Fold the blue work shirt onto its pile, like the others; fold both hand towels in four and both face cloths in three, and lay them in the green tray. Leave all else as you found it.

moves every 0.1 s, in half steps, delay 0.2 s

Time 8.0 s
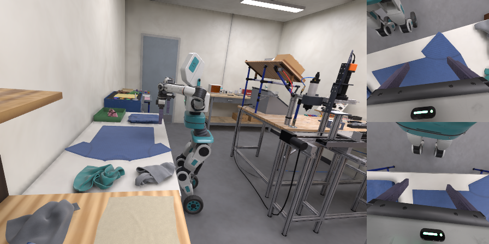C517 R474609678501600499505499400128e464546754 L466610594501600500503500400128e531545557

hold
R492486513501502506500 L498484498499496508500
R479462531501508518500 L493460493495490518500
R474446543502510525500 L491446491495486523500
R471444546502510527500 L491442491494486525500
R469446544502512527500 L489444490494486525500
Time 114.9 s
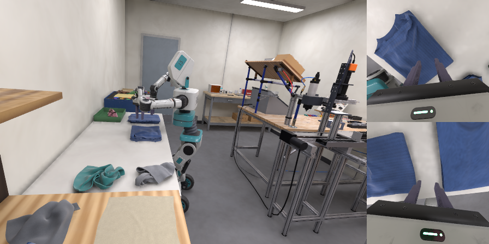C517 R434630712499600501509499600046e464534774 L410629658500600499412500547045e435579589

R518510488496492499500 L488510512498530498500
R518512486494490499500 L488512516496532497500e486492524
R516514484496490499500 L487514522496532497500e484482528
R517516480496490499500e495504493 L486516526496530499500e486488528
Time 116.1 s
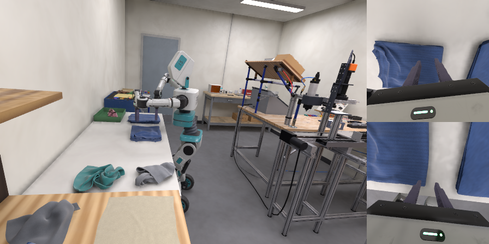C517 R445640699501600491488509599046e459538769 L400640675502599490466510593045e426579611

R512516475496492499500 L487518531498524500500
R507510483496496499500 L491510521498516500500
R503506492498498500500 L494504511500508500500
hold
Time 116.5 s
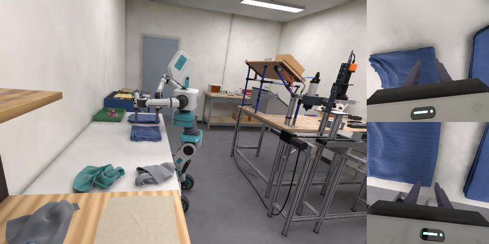C517 R447644693502599489483511598046e457540766 L397644681502599487483513598045e424581620

hold
hold
R500510500 L500512500
R500522500 L500524498
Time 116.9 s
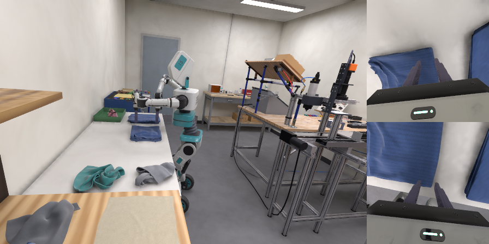C517 R447644693502599489482511598046e457541765 L397644682501599488484512598045e424581620

R498532498 L498534498
R498538498500500502500 L498540498500500502500
R500542500 L500542500
R500540498 L500540498
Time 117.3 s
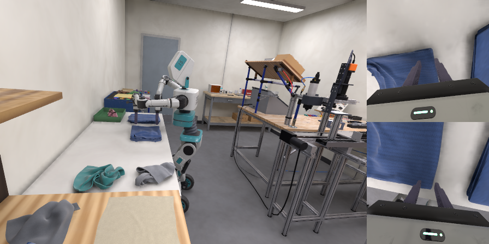C517 R447651693501599489482511598046e455544763 L397651682501599488484512598045e424584620

R498532498 L498532498
R498522498 L498522498
R500512500 L500512500
hold
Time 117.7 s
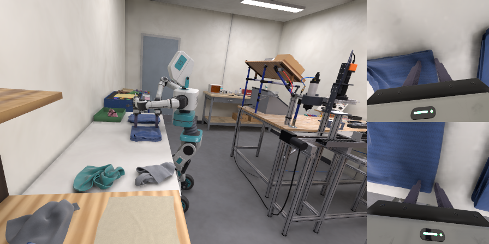C517 R447658692501599489482511598046e453547761 L397658681501599488484512598045e425588620

hold
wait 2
R500502500 L500502500
R500504498 L500504500
R500506498 L500506498
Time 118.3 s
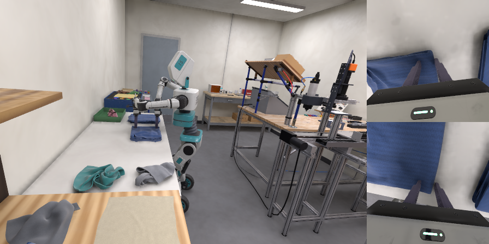C517 R447658692501599489482511598046e453547761 L397659681500599488484512598045e425588620

L500508498
R500504500 L500508500
R500506500 L500506500
L500506498
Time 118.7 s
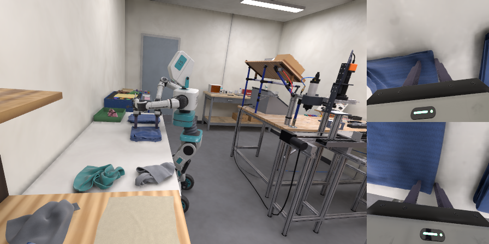C517 R447659692501599489482511598046e453548760 L397660681500599488484512598046e425589620

hold
R500504500
L500506498
R500504500
L500506498
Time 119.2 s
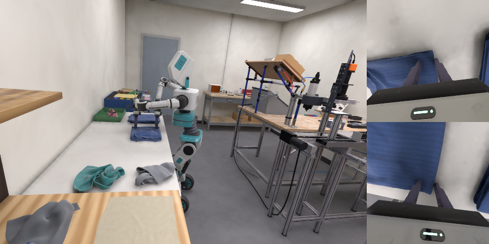C517 R447660692501599488482512598045e452548760 L397660681500599488484512598046e425589620

hold
R500504500
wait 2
R500504500500500500492 L500506498500500500492
hold
L500508498
L500508500500500500492
R500504502502500500492
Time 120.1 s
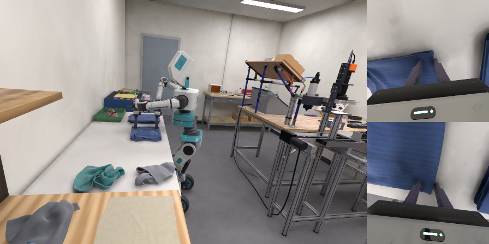C517 R447660692501599488482512598038e452548760 L397660681500599487484512598039e425589620

L502508502500500498492
R499506504502500500492 L502506500
L500508502502500500492
R500506502502500498492 L500508502
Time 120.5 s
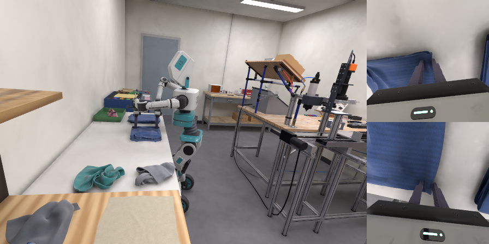C517 R447660692500599488482512598025e452548760 L397660681500599487484513598027e425589620

L500506502502500498492
R500508502502500500492
R500506502 L500508500502500500493
R500506502500500500494
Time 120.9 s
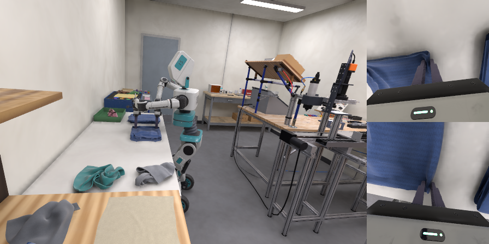C517 R447660692501599488482512598015e452548760 L397660681501599487484513598016e425589620

L500508500
R500506500500500498495
L500508500500500498494
hold
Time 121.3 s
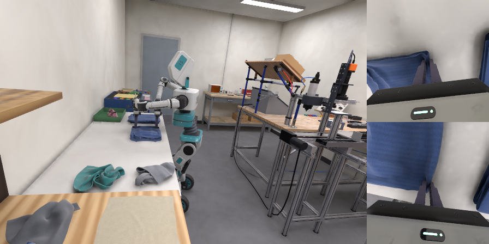C517 R447659692501599488482512598010e452548761 L397660681500599488484512598013e425589620

L500506500
R502506500502500500496
L500508500500500500495
R500506502500500500500
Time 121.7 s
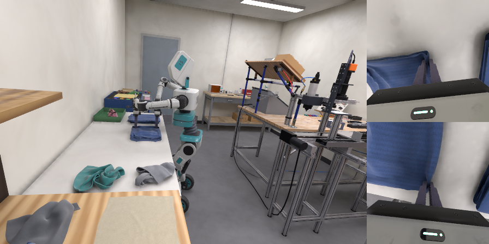C517 R447659692501599489482511598009e453548760 L397660681501599487484512598012e425589620

hold
R500506502500500500497
hold
R502506500500500498497 L500506500
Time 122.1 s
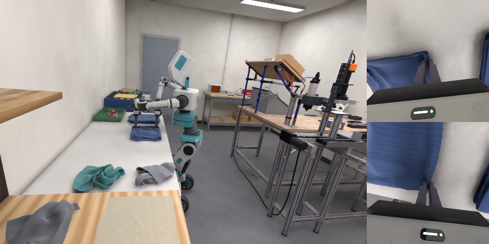C517 R447659692500599488482512598009e453548760 L397660681500599487484513598011e425589620

R502506502500500498497
R500506502502500500497
hold
hold
R502492500 L500492498502500500500
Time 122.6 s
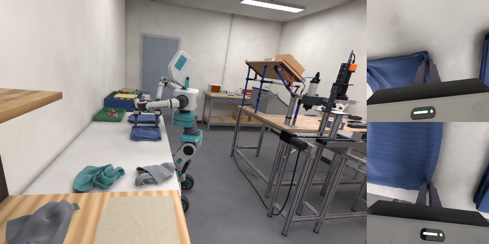C517 R447659692500599489482511598009e453548760 L397660681500599487484513598011e425589620

R502476500502500498500 L498474498
R500460498 L498456498504498501500
R500446498504500501500 L500444500504500501495
R503442496504500501500 L500440498504500501500
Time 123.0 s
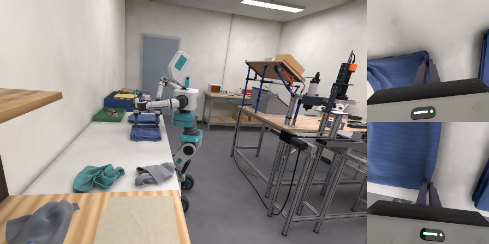C517 R447655692501599490482510598008e454545761 L397656681500599488484512598009e425586618

R503442496504500499500 L499442496504500501500
R501442496504500499500 L501442496504500499500
R501444496 L500442498
R503444496504500501500 L501440496504500501500
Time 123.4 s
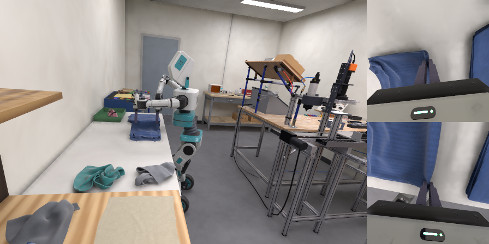C517 R447642691501600493482507598008e457539762 L397643680500600492484508598008e425581616

R503444494 L499440496506500503500
R501442492504500503500e508488499 L499442494508500503500e505462482
R501442492504500503500e519470493 L501442494508500503500e507448481
R501442494504500503500 L501440494506500503500e507458483
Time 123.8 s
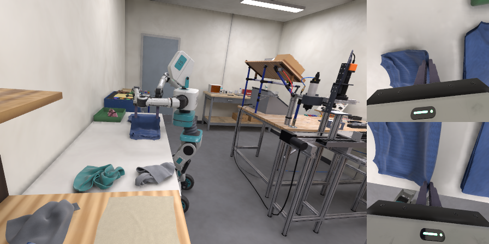C517 R448629690500600495482505598008e460534762 L397630679499600496484504599008e425574613

R501442492504500503500 L501440494506500503500e506472487
R501444492504500503500 L501442494507500505500e509472481
R499444494 L501444492507500505500e511464481
R501440496502500502500 L501442492508500503500e513460482
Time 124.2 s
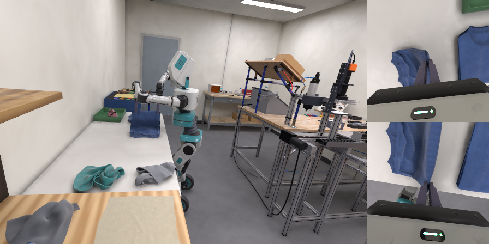C517 R448616689497600498482502598008e465527760 L397616678496600501484498599008e427566609

R500440498504500503500 L501442494508498503500e512464484
R500442498504500503500 L501442496508498503500
R500442498502500502500 L499442496507498505500
R496440499501498504500 L499440494507498505500
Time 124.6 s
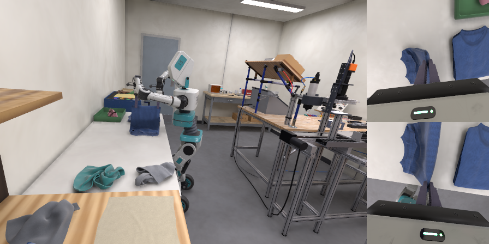C517 R448603688495600500482499598008e469523759 L398603677493599507484492598008e430559605

R496442501499496504500 L499440494509496505500
R496442499499494504500 L497442495509496507500e516464486
R496440501501494504500 L497442495509496507500e520458485
R497440504501496504500 L499440496509494505500e516468490
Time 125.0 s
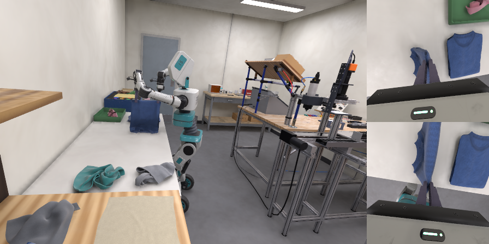C517 R447590688492600500480499598008e472519760 L397590676488598513482485597008e432553603

R496442501499496504500 L499440496509494505500e511478494
R493442503499496504500 L497440495509496507500e511480496
R493442505499496504500 L495442495509496507500e511480496
R493440505499496504500 L497440493509496505500e510480497
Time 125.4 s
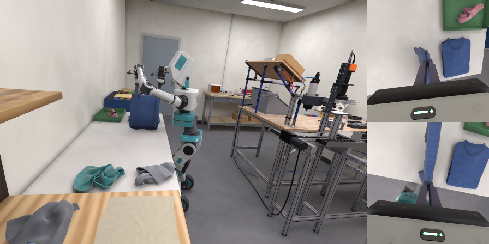C517 R446577688489599499476498597008e476516759 L397577675483597519479477595008e435547601

R493442505502496502500 L497442495509496505500e510480497
R495456503502496502500 L499456496507496505500
R497472504 L499470496
R497486504 L498486500502498502500
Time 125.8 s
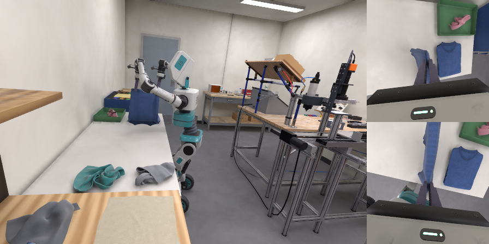C517 R445564689487599499473497596008e478514758 L396564673478594525478470593008e438543601

L498496502
hold
R500500498500500502500
hold
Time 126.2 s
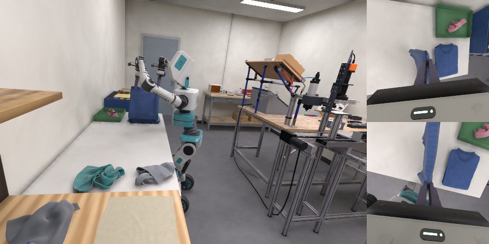C517 R444561690487599499473497596008e479514758 L396561673477594526477469592008e438542601

hold
hold
hold
hold
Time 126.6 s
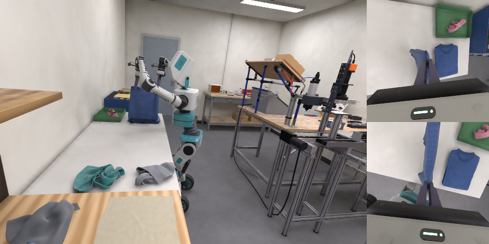C517 R444561689486599499473497596008e479513758 L396561673477594526477469592008e438542601

hold
hold
hold
R494498515502494502500 L499496504502494500500
R485494532503486505500 L497494510506488503500
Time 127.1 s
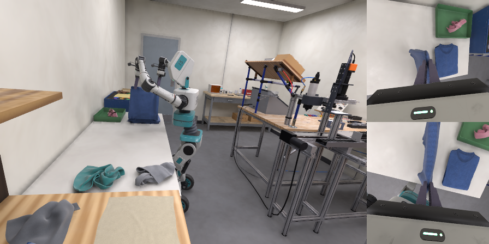C517 R444561689486599499473497596008e479513758 L396561673477594526477469592008e438542601

R477492547503482507500 L493492517508482503500
R472492555503478508500 L491492519508480503500
R469492558505476509500 L489490519508478503500
R469490558506478511500 L489490519508478503500
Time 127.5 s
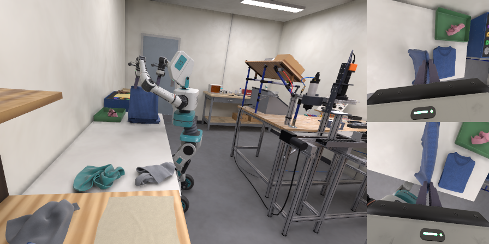C517 R440560697482598499463494593008e479515766 L395560676473592527468465588008e438542602

R468490556506478511500 L489492519508478503500
R466490556505476509500 L489492519510476503500
R462492553505476509500 L489492521510476503500
R460494553506478511500 L487492520508476503500
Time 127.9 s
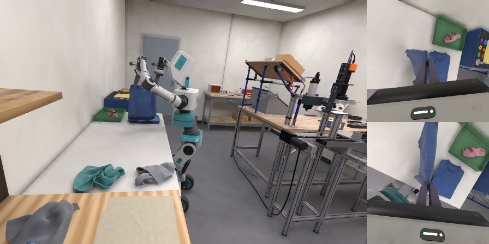C517 R433558710474597499447487584008e479518776 L392558680466590527455459579008e438540604

R460494551506478511500 L485492520508476503500e504484515
R460492551504476511500 L485492522510478503500
R458492551504476511500e507516533 L485494522509476505500
R459494549506476511500 L485496522508476503500
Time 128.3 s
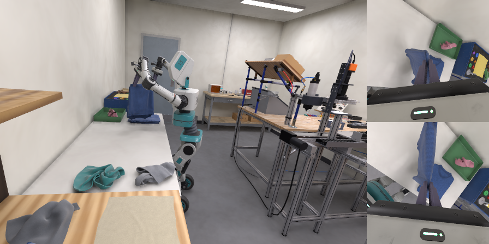C517 R424556721468595497435480573008e479523784 L389556684459587526443453567008e438538607

R457494546506476511500 L485496522508476503500
R455496546506476511500 L485496522510476503500
R455498546508478511500 L482496524509478505500
R455498546510480512500 L482496526510480503500
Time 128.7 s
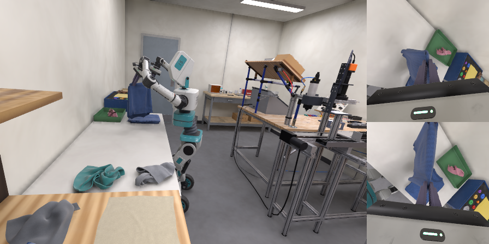C517 R414555732461592494424471559008e480527790 L385555689452585523433448553008e437536611

R453498546510482512500 L482498528510482503500
R449498547512484512500 L482498528510482503500
R447498545512486512500 L482498528509484505500
R448498541512486512500 L482498528509484505500
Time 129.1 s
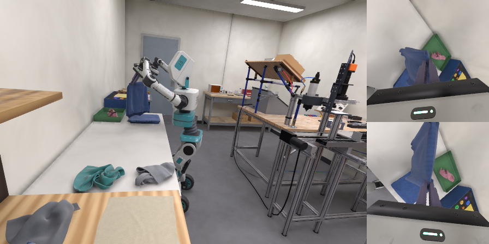C517 R403555742454589494419461544008e479531794 L381555695447582522428443538008e437535617

R450498539513484510500 L480498527510484503500
R448498539513484510500 L478498527510484503500
R446498537512486512500 L478498529510484503500
R444500534510486512500e494506501 L478498529510484503500
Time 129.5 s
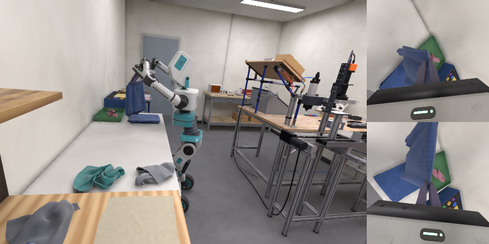C517 R392554751448585497418451530008e477534794 L377554701442579520425438525008e436534623

R442498534510486512500 L478498527510484503500
R442496534512486512500 L476498527509484505500
R441498530512484512500 L474498527509482505500
R441498530512484514500 L474498527510482503500
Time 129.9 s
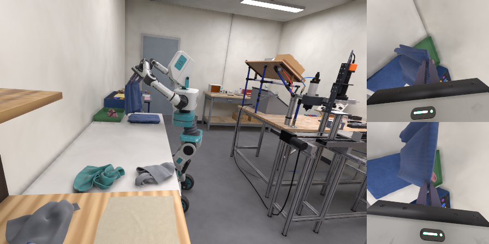C517 R379554758442581498420443517008e475535794 L372554707438576518424435511008e436534630

R439498528512484514500 L474498527510484503500
R438498525512484512500 L472498524509484505500e507496535
R436498521512486512500 L469498522509484507500
R437498519512488514500 L467496519507486507500
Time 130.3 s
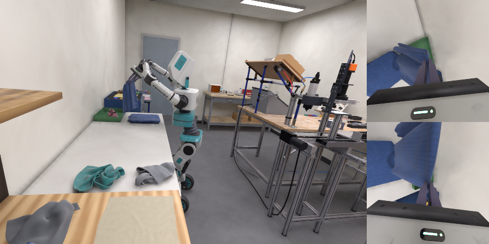C517 R366554764435576497424435501008e470538791 L366554713434573515426433497008e436534639

R437500517510490514500 L465500519505486507500
R437502517510492514500 L463502519505486509500
R435504515510492514500 L459502516504488511500
R438504511510490514500 L460502514505488509500
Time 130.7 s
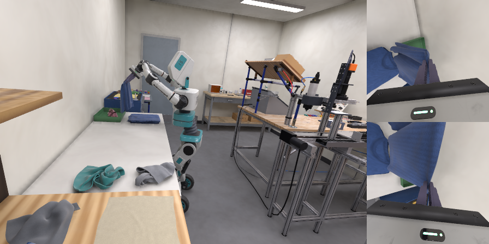C517 R352554768429570497430429489008e464541785 L358554717429570510430430486008e437535648

R450502507508492511500 L468502512505490507500
R465500505505496507500 L478502509503494507500
R484498502503498505500 L490498503501496504500
R494498499
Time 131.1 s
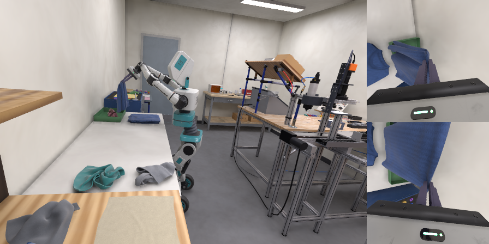C517 R340555770424565496437425480008e459544776 L350555720425565507435427479008e438538655

R499498504
hold
hold
hold
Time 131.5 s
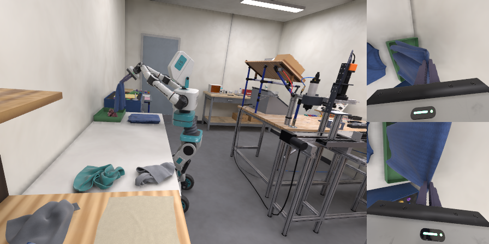C517 R338555770423564496438424479008e459544776 L350555720424564506436426478008e438538656

hold
hold
hold
hold
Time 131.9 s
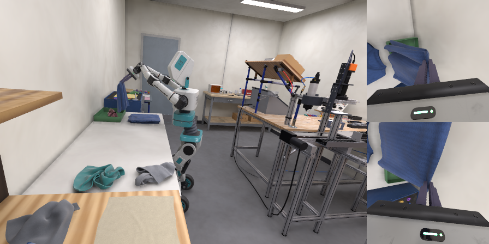C517 R338555770423564496438424479008e459544776 L350555720424565506436426478008e438538656

L500500500
hold
hold
hold
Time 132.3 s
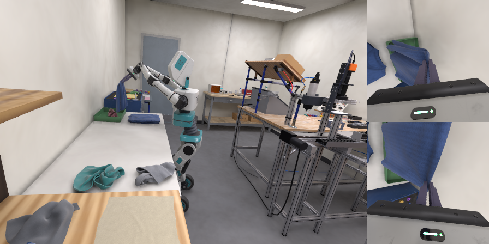C517 R338555770423564496438424479008e459544776 L350555720424565506436426478008e438538656

hold
hold
hold
hold
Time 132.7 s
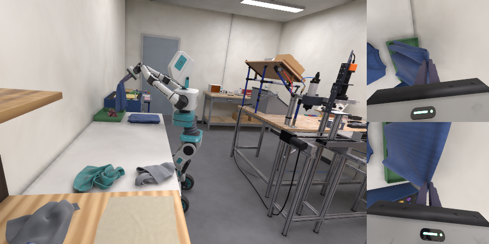C517 R338555770423564496438424479008e459544776 L350555720424565506436426478008e438538656

hold
hold
hold
hold
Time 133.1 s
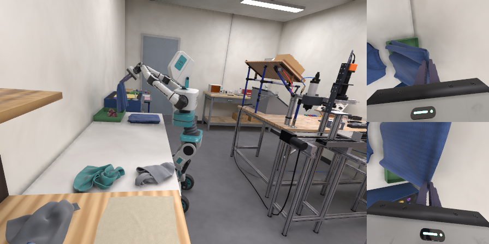C517 R338555770423564496438424479008e459544776 L350555720424565506436426478008e438538656

hold
hold
hold
R490508497501500506500 L490510499501500504500
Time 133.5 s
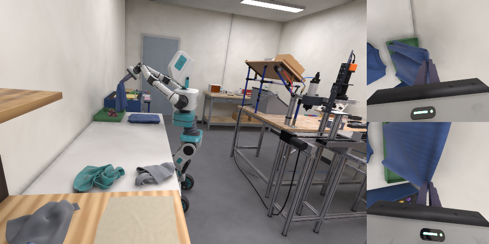C517 R338555770423564496438424479008e459544776 L350555720424565506436426478008e438538656

R482518495501502510500 L478520497501498510500
R476530499500502514500 L472534496500498514500
R478538499499500518500 L475544494500498516500
R488548496 L486550496501500510500e484514473
